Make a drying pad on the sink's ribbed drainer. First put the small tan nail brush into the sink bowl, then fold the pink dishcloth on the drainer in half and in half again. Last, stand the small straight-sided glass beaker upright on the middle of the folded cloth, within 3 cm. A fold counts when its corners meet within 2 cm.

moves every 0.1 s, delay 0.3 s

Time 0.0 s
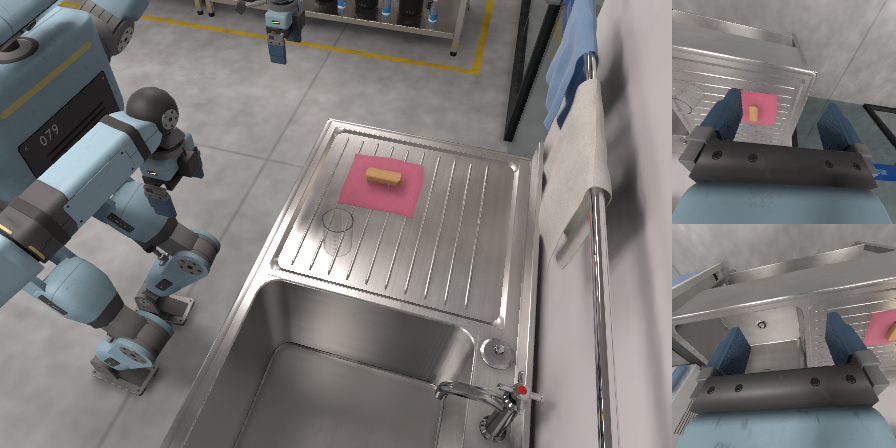C550 R430663409500600500530500596094e376633326 L472660527500600500529500596094e416593608

hold
R500502500 L500503500
R500509500e500509500 L500509500e500509500
R500517500e500518500 L500517500e500518500
R500523500e500522500 L500523500e500522500
R501526500e500523499 L501526500e501522500
R500524500e500522500 L500523500e501521500
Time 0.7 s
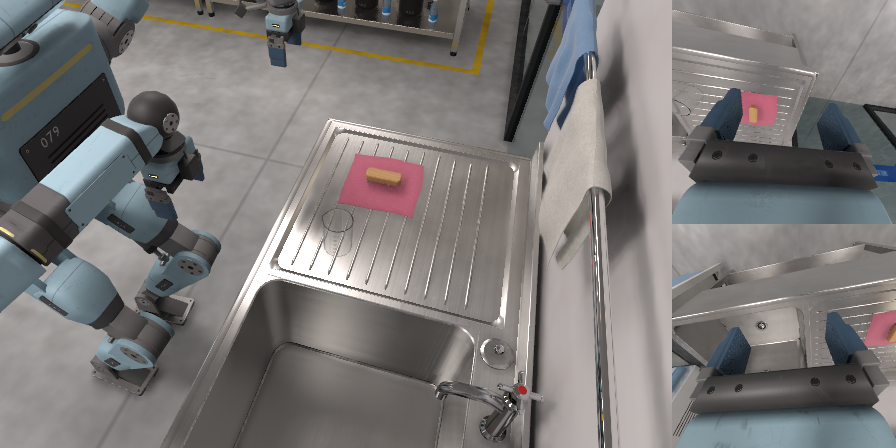C550 R430666409500600500530500596094e376634326 L472663527500600500529500596094e416595608

R500519500e500520500 L500519500e500519500
R500518500e500519500 L500518500e500519500
R500518500e500518500 L500517500e499519500
R500513500e500515501 L500512500e498517500
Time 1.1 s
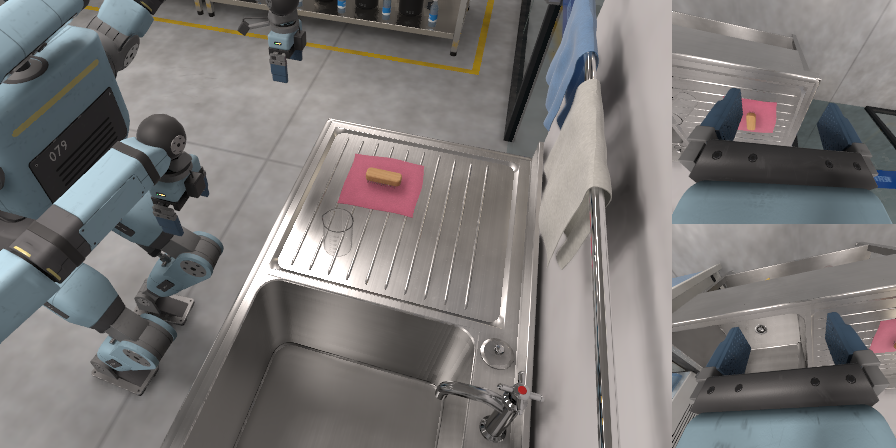C550 R430676409500600500530500596094e376644326 L472673527500600500529500596094e417605608

L500505500
hold
hold
hold
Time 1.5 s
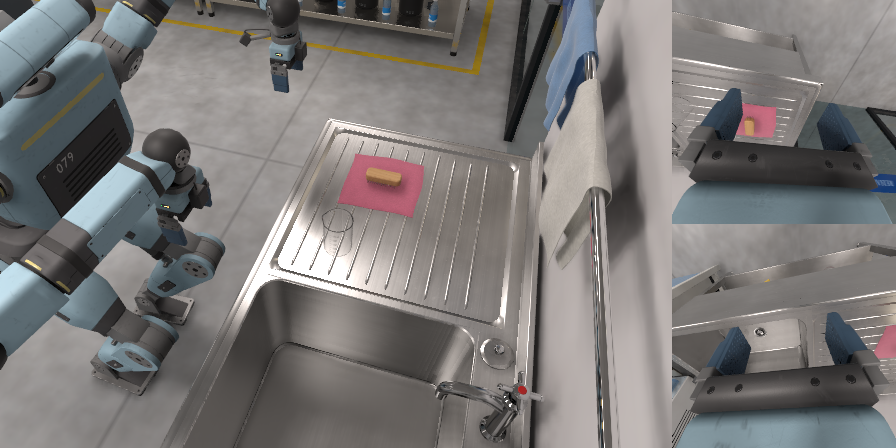C550 R430683409500600500530500596094e376652326 L472680527500600500529500596094e416613608

hold
R511503511505509499500
R524505523510520498496
R533507532514527498500
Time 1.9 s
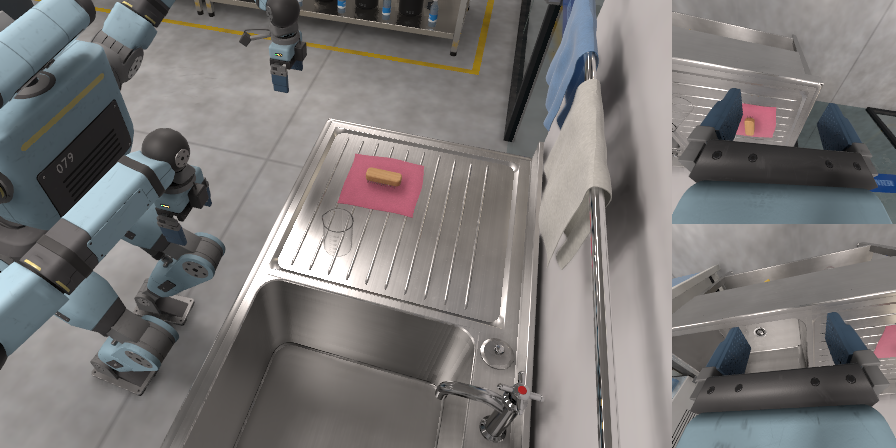C550 R430683409500600500530500596094e376652326 L472680527500600500529500596094e416613608

R539508537516531497494
R541508538517533496500
R541508538517533496497e519509516
R541509538518533496500e519508518
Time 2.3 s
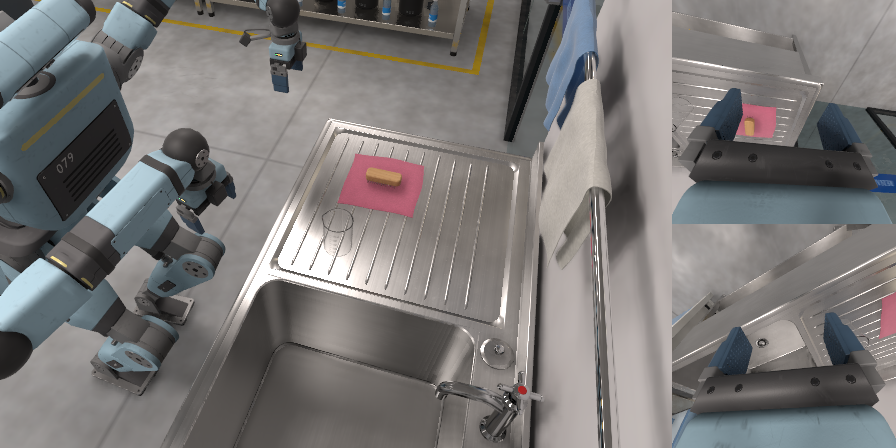C550 R441685420505599516558484580088e382655330 L472680527500600500529500596094e416613608

R541510538518534496500 L500500500
R541511537517534496500
R542512535517533496496
R542513535518533496500
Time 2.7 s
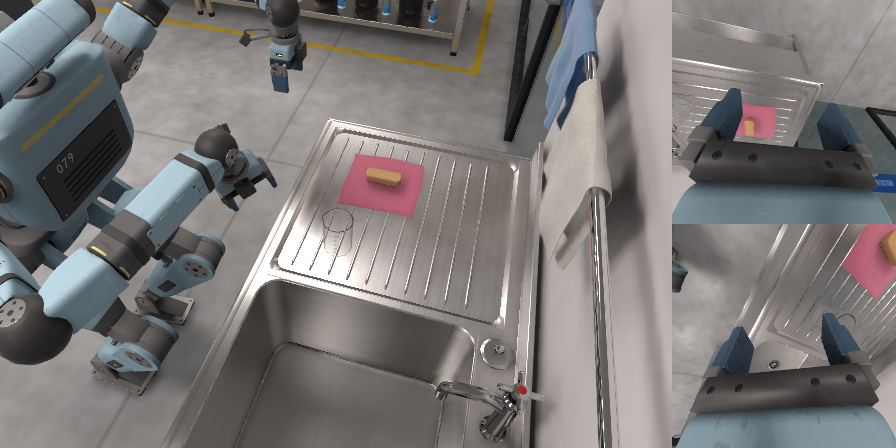C550 R460689437523591534587465535085e392659338 L472680527500600500529500596094e416613608

R541514534518534496497
R540515534517534496500
R540515533517534495500
R540517532517534495500
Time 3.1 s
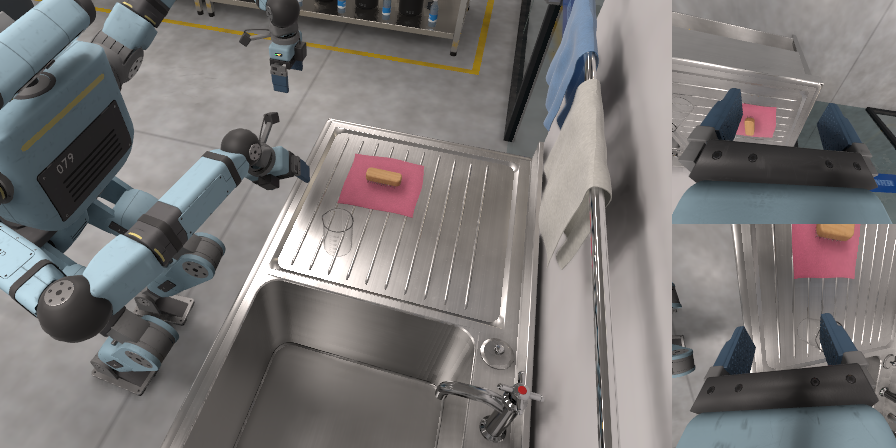C550 R478695452546580538589459478078e401664349 L472680527500600500529500596094e416613608

R540518532517533496495
R539519531518533496500
R538520530517534496500
R537520529516533496500
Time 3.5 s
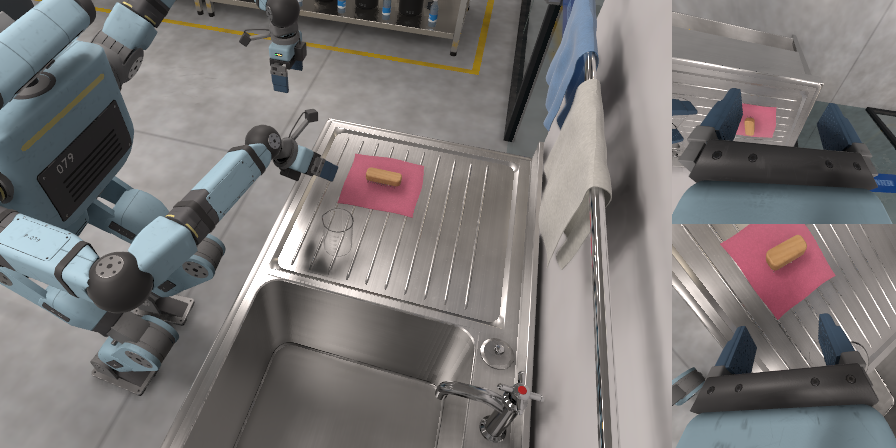C550 R496702467568568527561468428073e411672366 L472680527500600500529500596094e416613608

R534519528516531496497
R527517523513526496500e504505555
R519512516509519497500e502496543
R510505508505511498500e501498526
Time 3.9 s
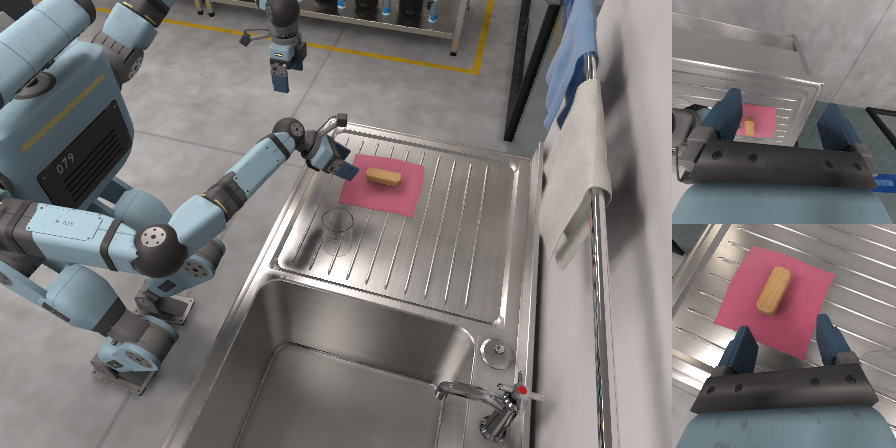C550 R513711480580560506516489402070e418683391 L472680527500600500529500596094e416613608

hold
hold
hold
R507508502500499500500
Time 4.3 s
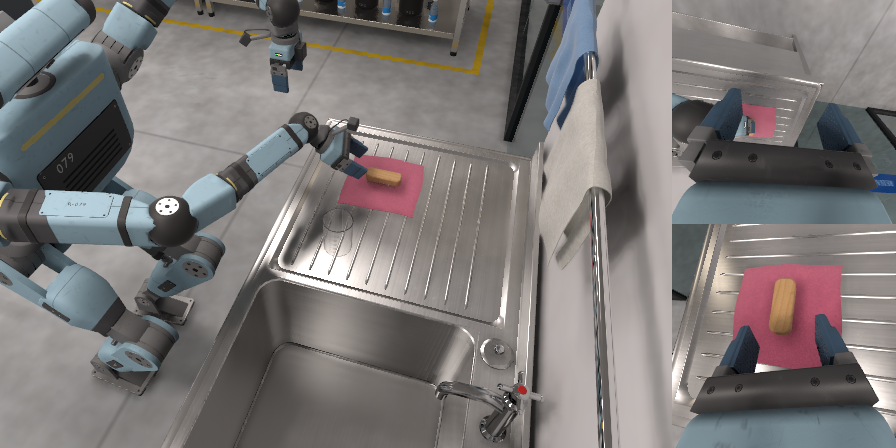C550 R520715486581558494492500400070e420685411 L472680527500600500529500596094e416613608

R513516504
R516520504500499500500
R517521503
R515518502e497502520
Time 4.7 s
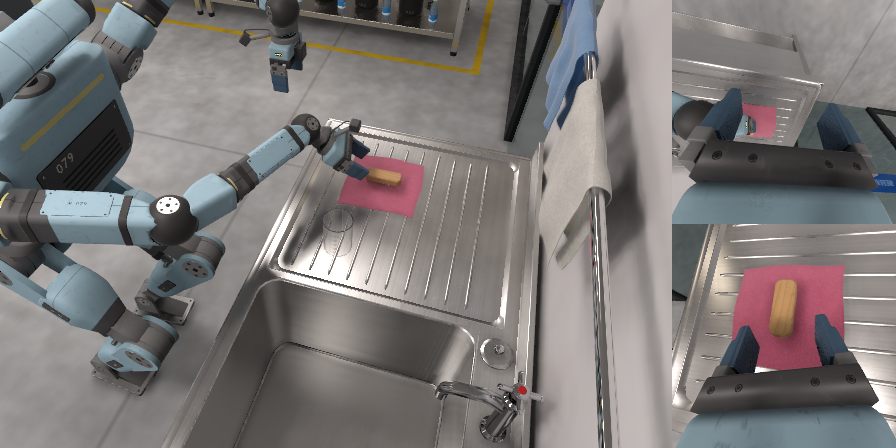C550 R522717486582558494493500400070e419685412 L472680527500600500529500596094e416613608

R512513500e499496517
R507505499
hold
hold
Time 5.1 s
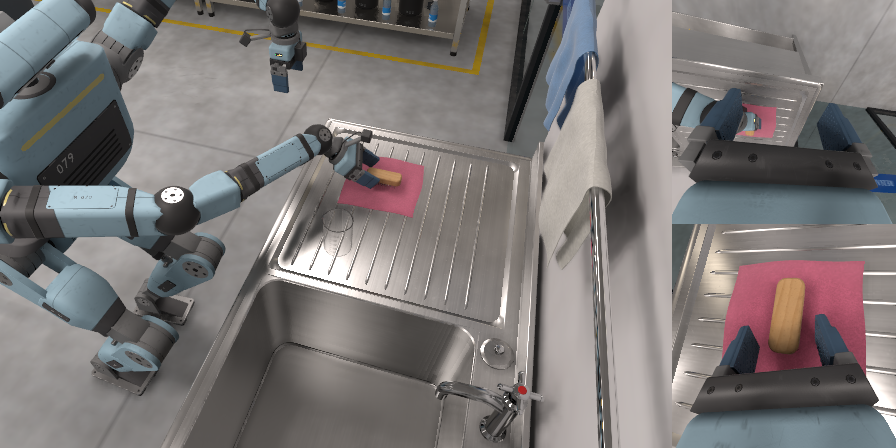C550 R529726487582557495494500400070e418688421 L472680527500600500529500596094e416613608

R500500499500500500460
R500500500500500500460
R500500500500500500460
R500500500500500500460
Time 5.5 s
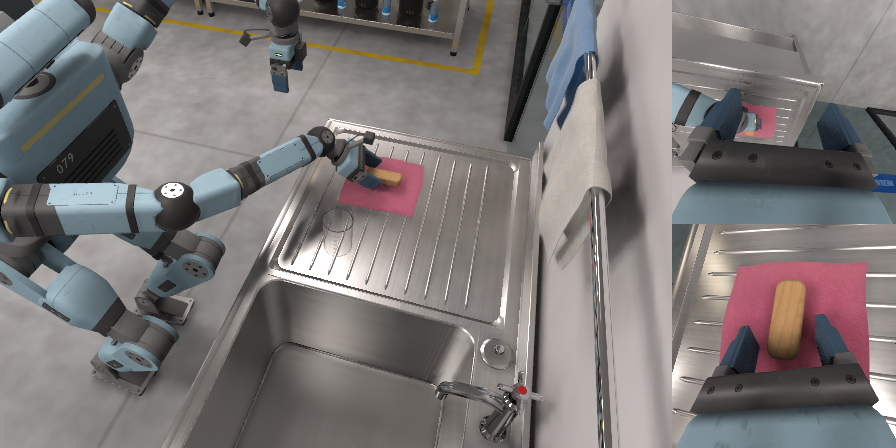C550 R530726487582557495494500400070e418687423 L472680527500600500529500596094e416613608

R500500500500500500460
R500500500500500500490
R500500500500500500490
R500500500500500500490
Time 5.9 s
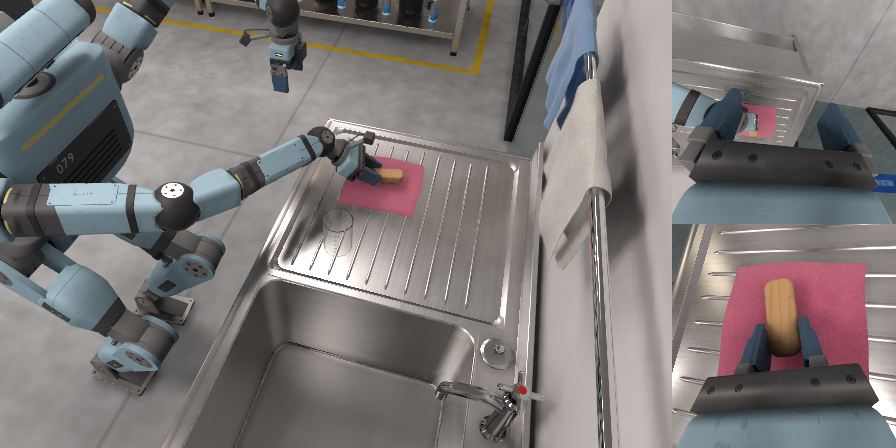C550 R530726487582557495494500400035e418687423 L472680527500600500529500596094e416613608

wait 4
R498485498
R495469496
R493457491
R491452484
R487453472501501504500
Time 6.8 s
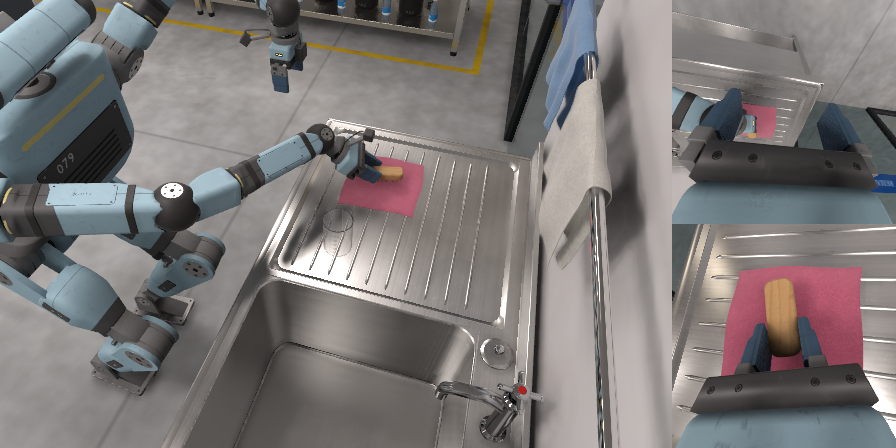C550 R530722486582557495494500400035e419686422 L472680527500600500529500596094e416613608

R484458459501502508500
R482466447502503511500
R480473440502504512500
R480478436502504512500
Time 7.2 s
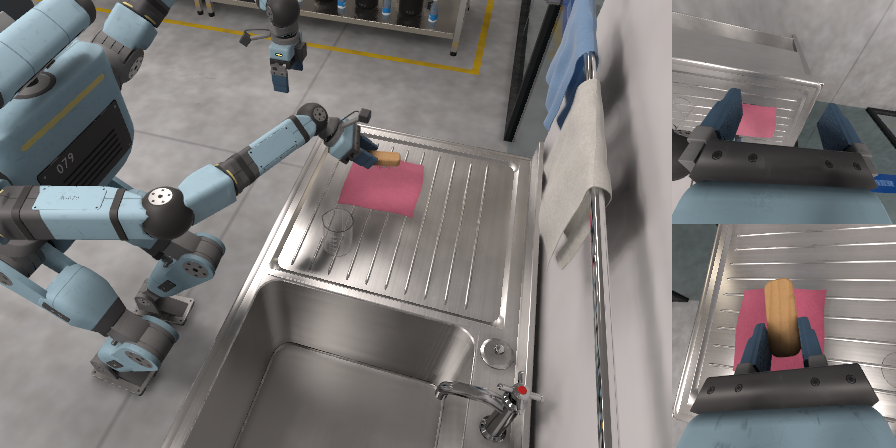C550 R524702477579561495493501400035e420676408 L472680527500600500529500596094e416613608

R481482434502504513500
R482488432502504513500
R483492431502504513500
R485497430502504513500
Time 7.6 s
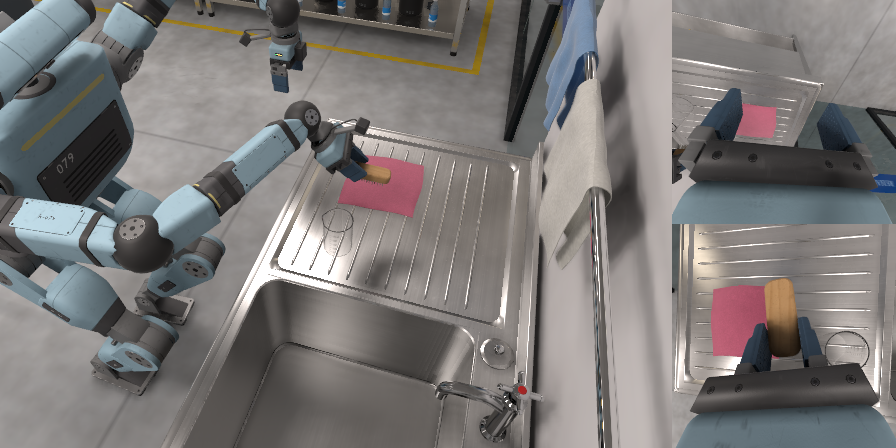C550 R516690450567574493487502401035e417668384 L472680527500600500529500596094e416613608

R487501429502504513500
R489506429502504512500
R490509429502504512500
R490509429502504513500
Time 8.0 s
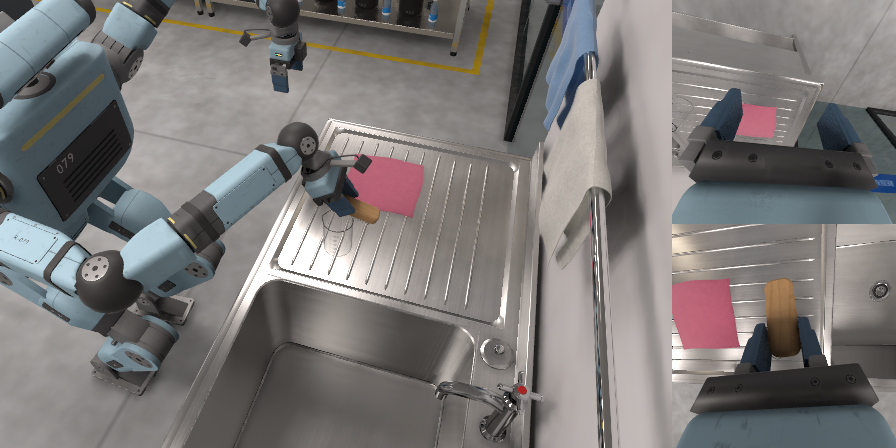C550 R508687420551585492481502402035e410667363 L472680527500600500529500596094e416613608

R490511430502504512500
R492519434502504512500
R494528439502504511500
R497535451501503506500
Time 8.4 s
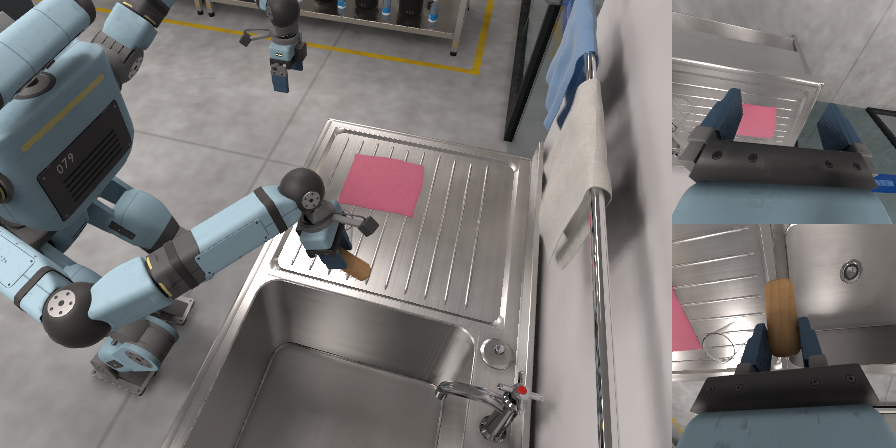C550 R504691388534594492475501403035e401668349 L472680527500600500529500596094e416613608

R499538464500501502500
R501534477
R502525487
R501513494
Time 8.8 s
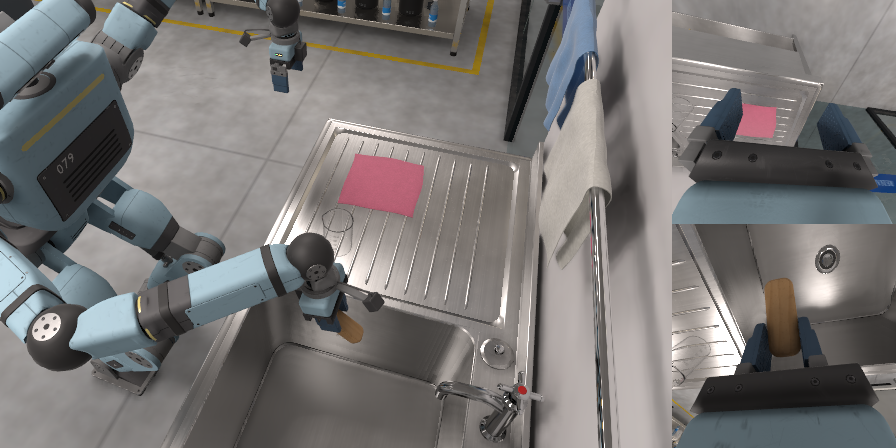C550 R501704364521598494470500405035e396673342 L472680527500600500529500596094e416613608

hold
hold
hold
Re501496500
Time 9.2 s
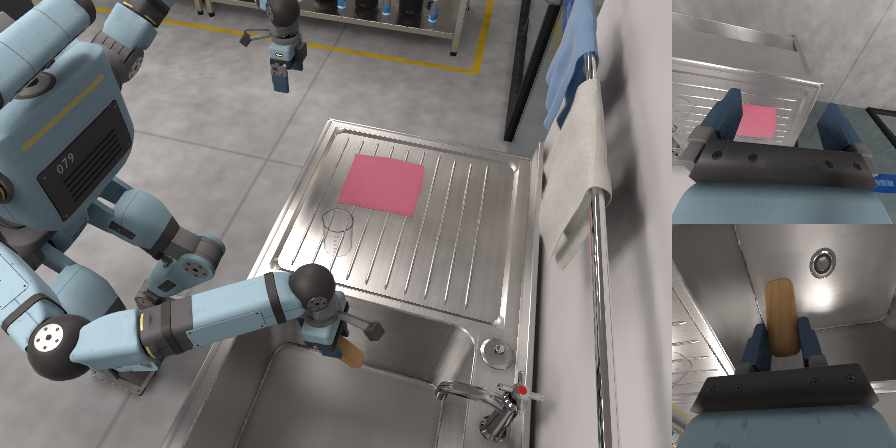C550 R502713358521597494470500405035e395678340 L472680527500600500529500596094e416613608

Re499486499 Le500500500
Re499477498 Le500500501
Re499474499
Re500473501
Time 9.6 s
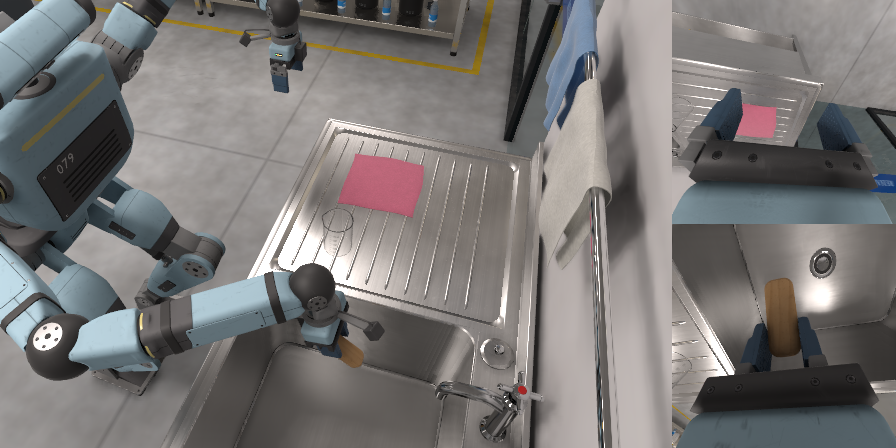C550 R502713359521597494470500404035e395678340 L472680527500600500529500596094e416613608

R500500500e501473503
Re501471505
Re501472506
Re501475507
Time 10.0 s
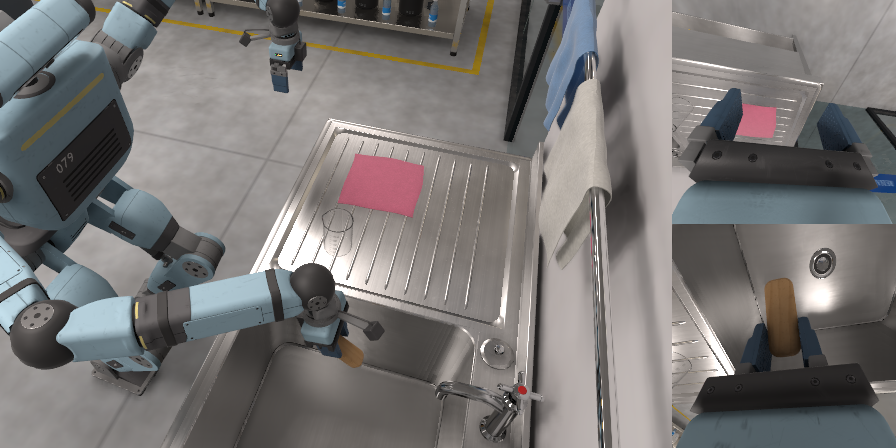C550 R502713359521597493470500404035e394667340 L472680527500600500529500596094e416613608

Re501475509
Re501474511
Re503475513
hold
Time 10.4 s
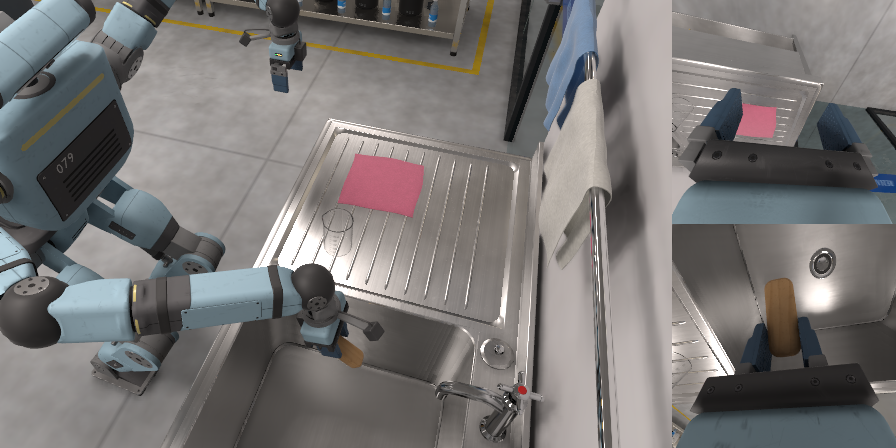C550 R502713358522597494470500405035e394655342 L472680527500600500529500596094e416613608

hold
hold
R499515500
R499531501500500501500
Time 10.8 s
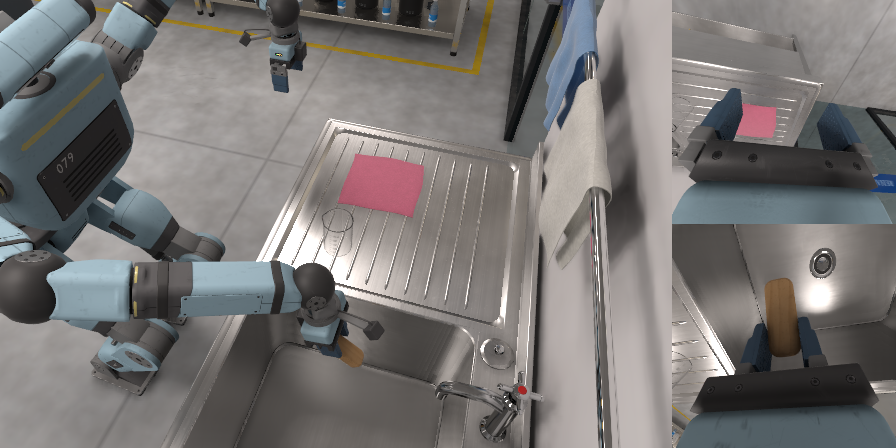C550 R502713359522597493470500405035e395645347 L472680527500600500529500596094e416613608

R499545501e505527497
R498554500500500501500
R497560500501500501500
R497562501501500501500
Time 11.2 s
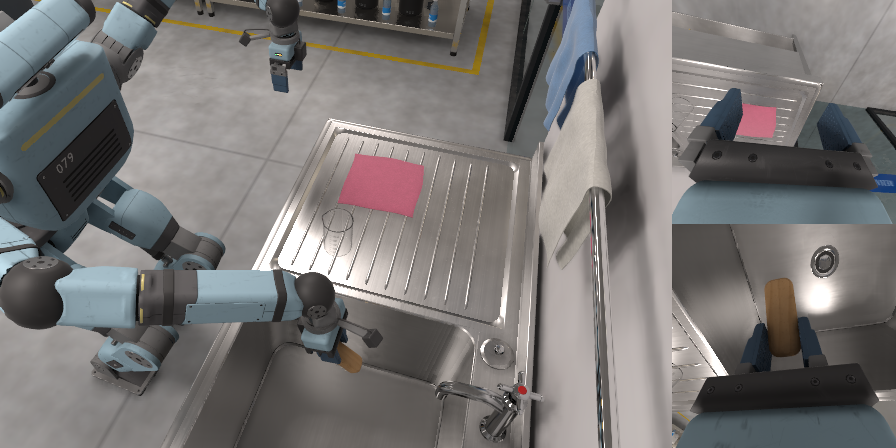C550 R501722359521598493470500405035e396649347 L472680527500600500529500596094e416613608

R497563501500500501500
R498563501500500501500
R498562501500500501500
R497559501500500501500
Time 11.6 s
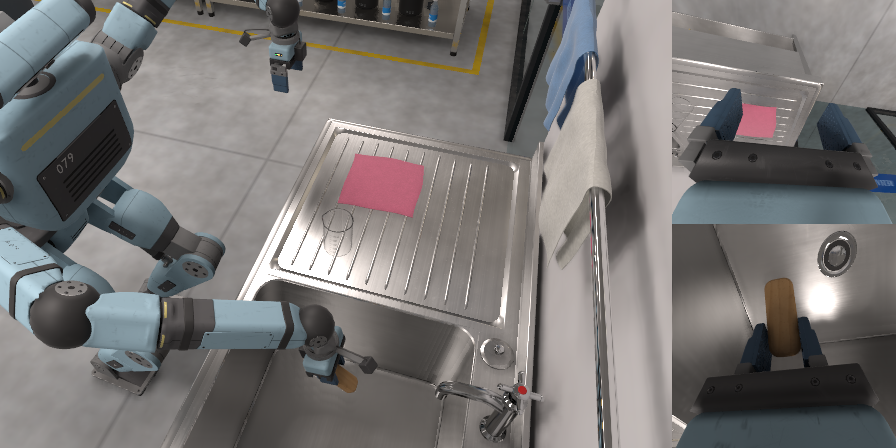C550 R500750359519598495470500404035e400664347 L472680527500600500529500596094e416613608

R498547500
R499534500
R499524500
R500519501
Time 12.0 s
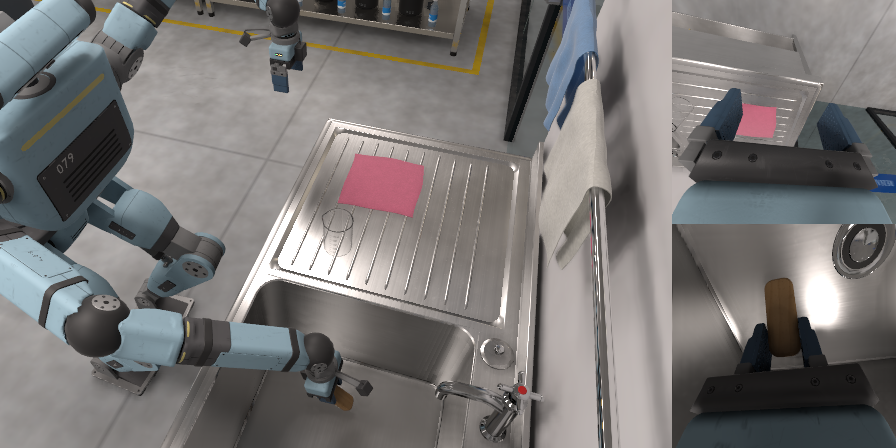C550 R499777359516599495470500405035e403682352 L472680527500600500529500596094e416613608

R501511501
hold
hold
R499500499500500501530
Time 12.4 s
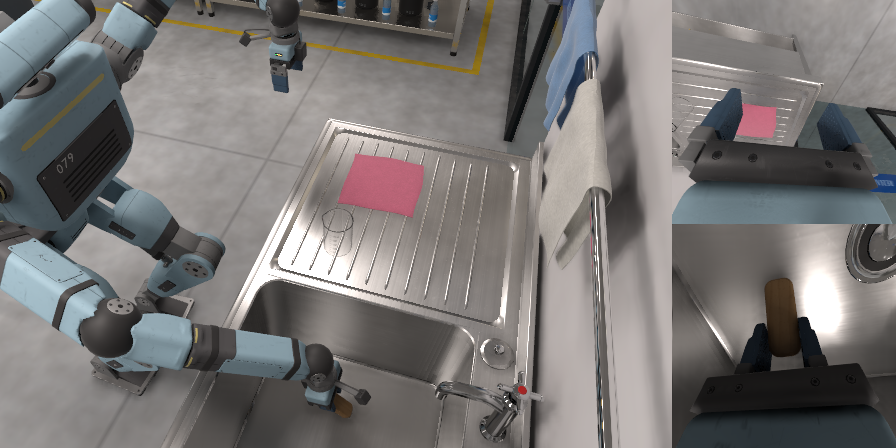C550 R499787360517598495470500405035e404692356 L472680527500600500529500596094e416613608

hold
R500500500500500500500
hold
hold
hold
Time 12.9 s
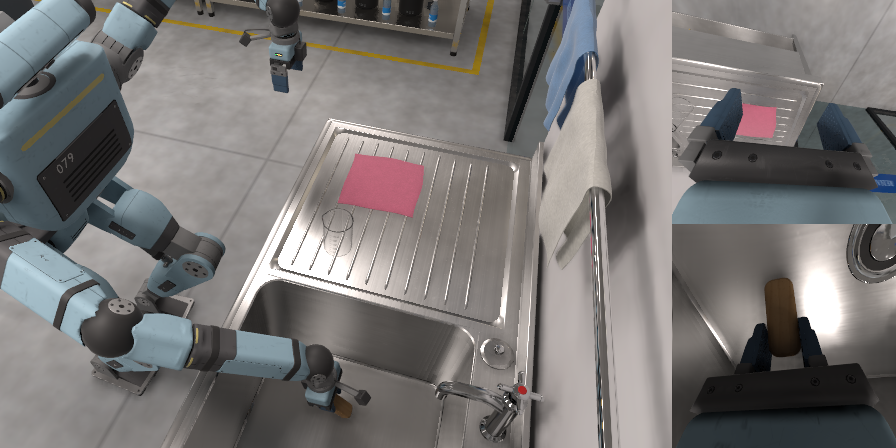C550 R499787359516599495470500404038e404693356 L472680527500600500529500596094e416613608

R500498500
R500486500
R499471500e499474490
R498457501
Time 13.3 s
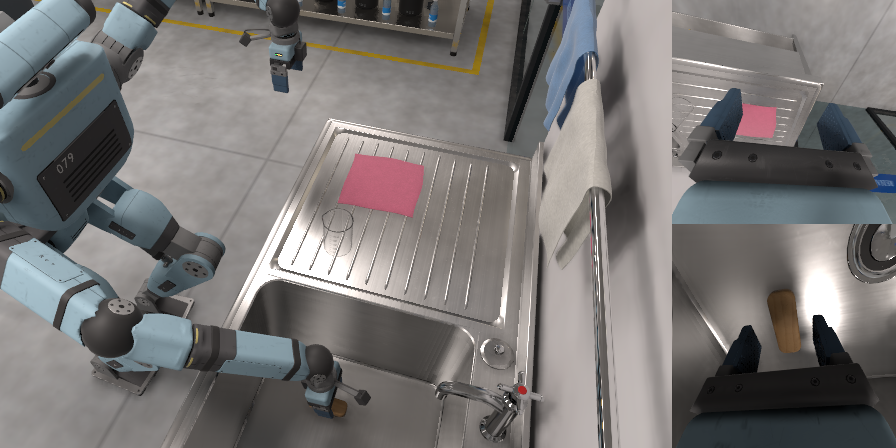C550 R499787359517598495470500404065e404693356 L472680527500600500529500596094e416613608

R498447501
R498442500
R497439501
R495438502
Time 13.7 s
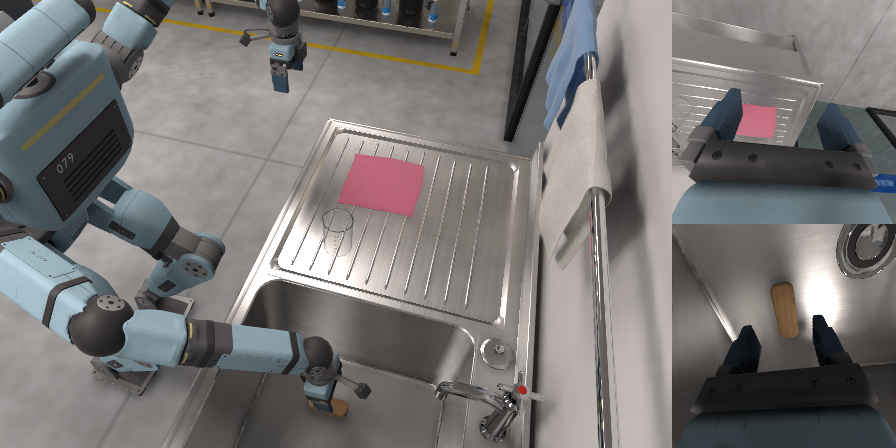C550 R499775360517598495470500404065e403682352 L472680527500600500529500596094e416613608

R492438501
R486440502e482458487
R480442503
R473444504
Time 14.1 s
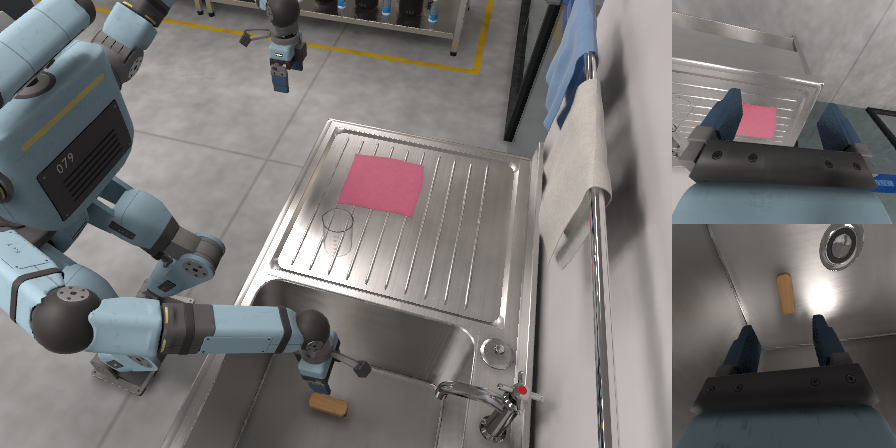C550 R497749360517598495470500404065e398665345 L472680527500600500529500596094e416613608

R468448505
R467455505
R469463505
R474473504e477480491
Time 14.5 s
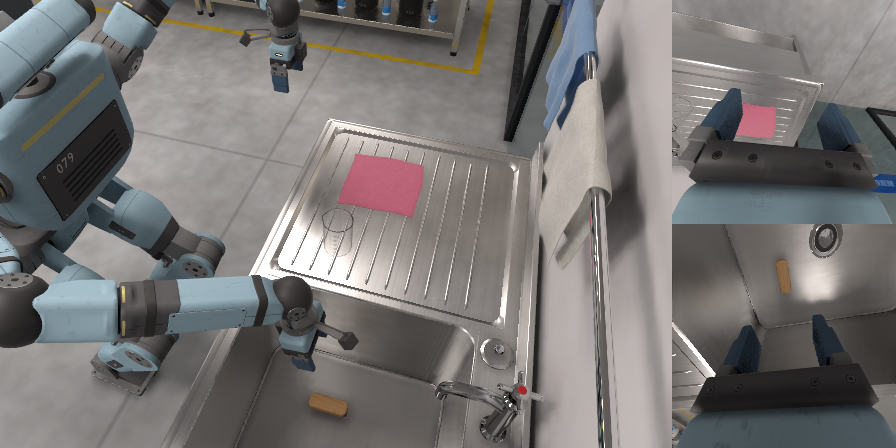C550 R488723361517598495470500405065e389647338 L472680527500600500529500596094e416613608

R481481503
R490490501
hold
hold
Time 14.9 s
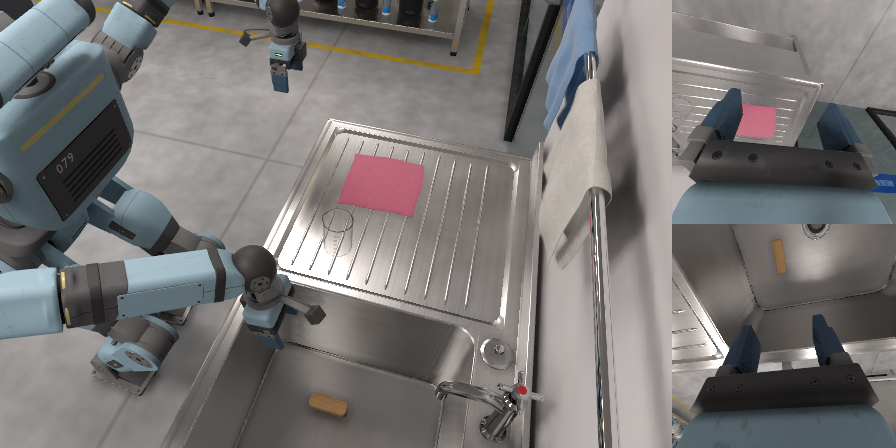C550 R475706363517598495470500404065e376635332 L472680527500600500529500596094e416613608

hold
hold
L500500502
L501499504
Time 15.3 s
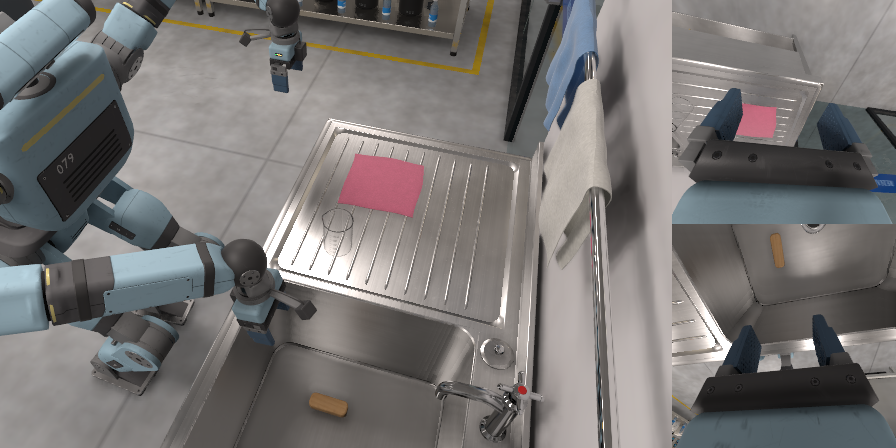C550 R472703364517598495470500405065e374634331 L472680527500600500529500596094e416613608

L502498508500500499500
L502497512e492499507
L502496517500501499500e490499508
L503495520501501498500e488501512
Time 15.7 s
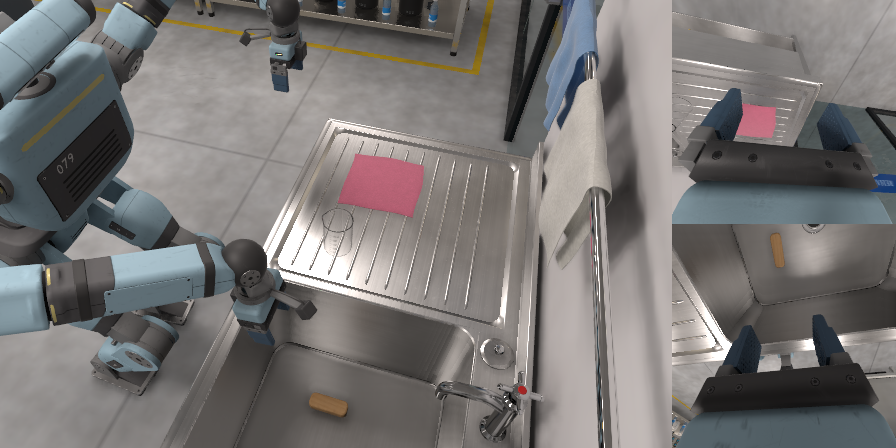C550 R472703364517598495470500404065e374634331 L472680528500600500529500596094e416614608

L503495524e487504514
L503495527500501498500e484505516
L502495530e482506517
L501496533500502498500e481508518
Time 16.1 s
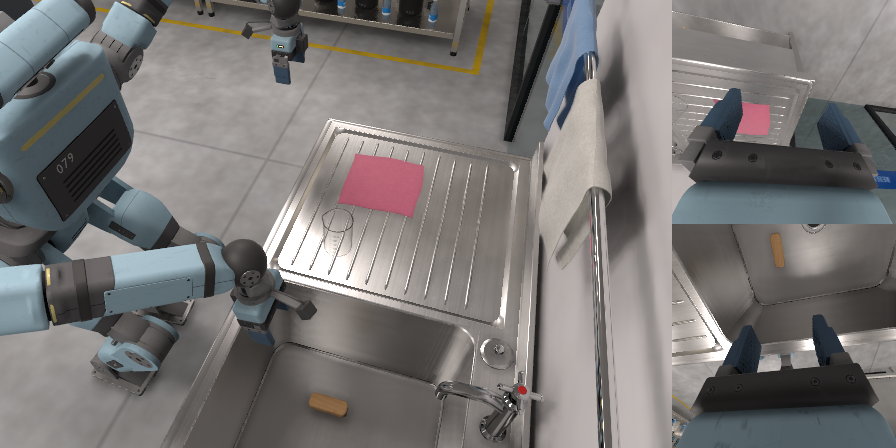C550 R472703364517598495470500404065e374633331 L473678535502600500530499595094e411614613

L501497534e481511520
L500498535500503499500e481514520
L499501536500504499500e480516521
L497503536500504499500e480519521
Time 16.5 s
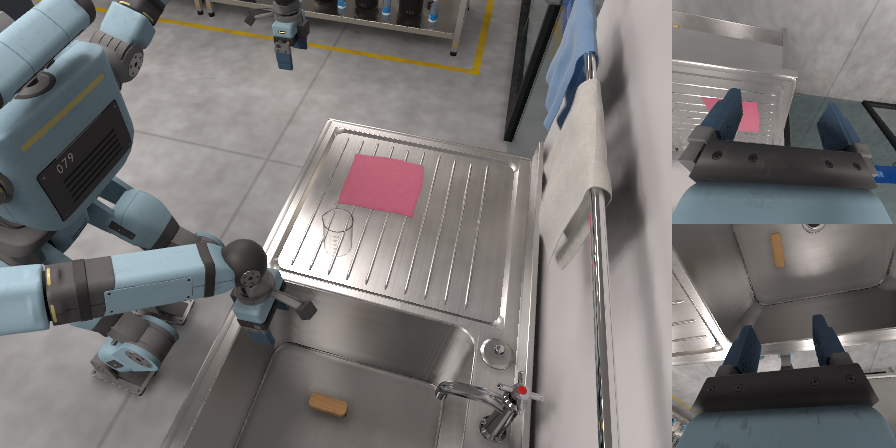C550 R472703364517598495470500404065e374633331 L474676549505600500532499595094e403617621

L496505535499504500500e480522521
L495509533499505500500e482524519
L495512530499507500500e484527518
L495514526498508501500e487530517
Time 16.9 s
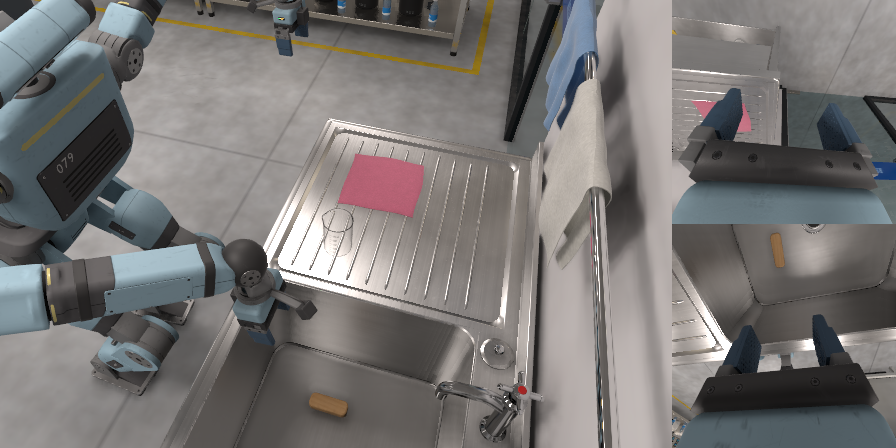C550 R472703364517598495470500404065e374633331 L473676565507600499537499593094e395625630

L496516522498509501500
L496519518498511501500
L497520513497512501500e498535510
L499521507497513501500e501538509
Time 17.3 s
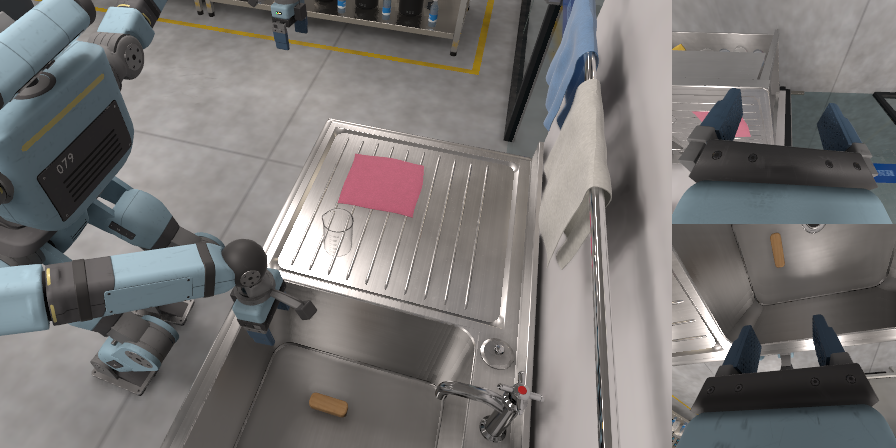C550 R472703364517598495470500404065e374634331 L471681578506600495546502589094e387638639

L500522502498514501500e505537506
L501522497498515501500e508534503
L503520492498516500500e513534500
L504518488498517500500e515533499
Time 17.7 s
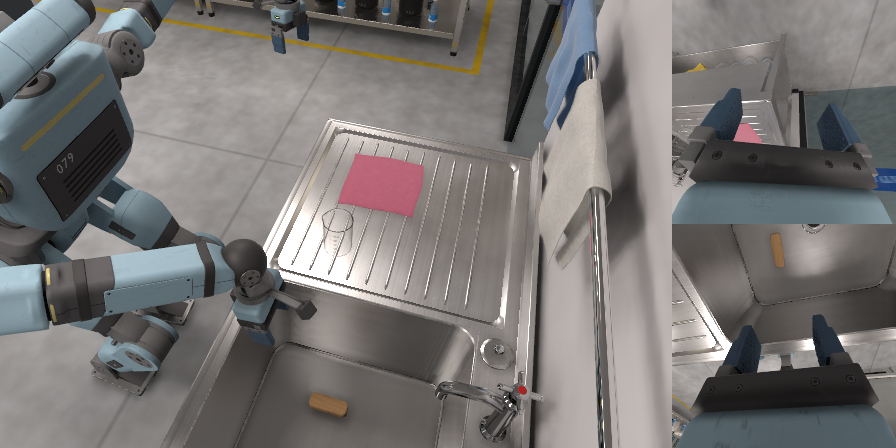C550 R472703364517598495470500404065e374633331 L470689584504599490560506580094e386653644

L505517484499518500500
L506515480499518500500e521528494
L506512478500518499500e522523492
L507510477501518498500e522518491
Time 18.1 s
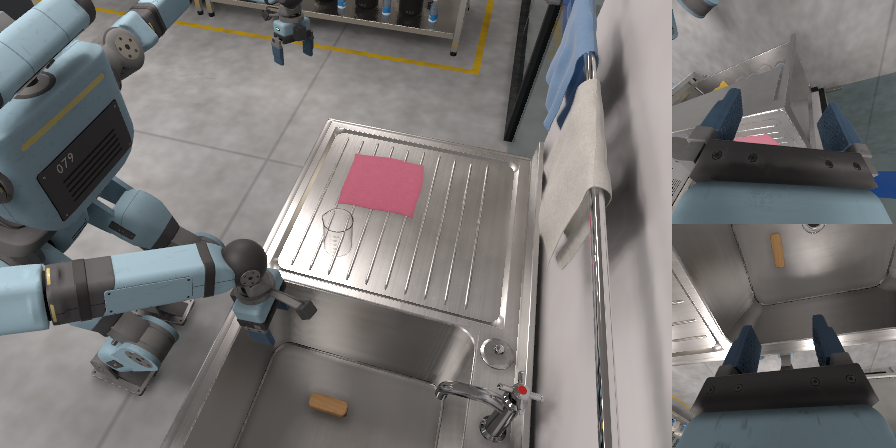C550 R472703364517598495470500404065e374633331 L471699581499599485579509560094e390668644

L507507475501518498500e525514488
L507504474501518499500e524511488
L506503475502517499500e523511487
L506501476502516498500e522507487
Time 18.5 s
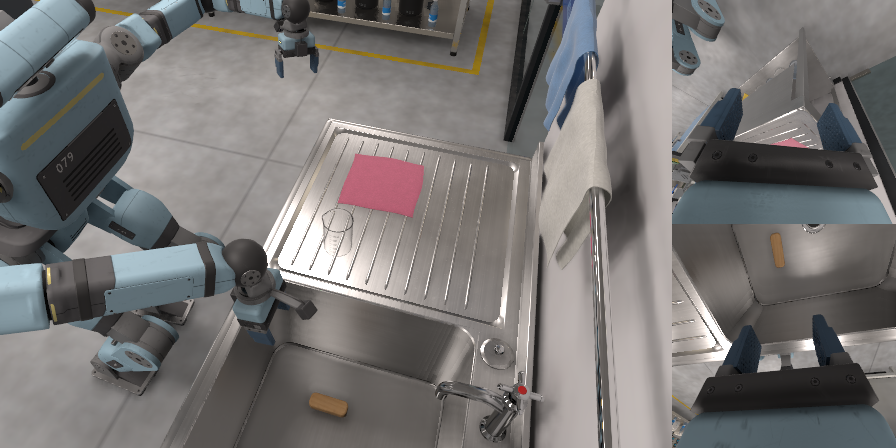C550 R472703364517598495470500404065e374633331 L474705571497599486593508535094e400679641

L506500477502516498500e521504487
L505498479503515497500e520502487
L504497481503513497500e517500489
L504496482503512498500e516498490
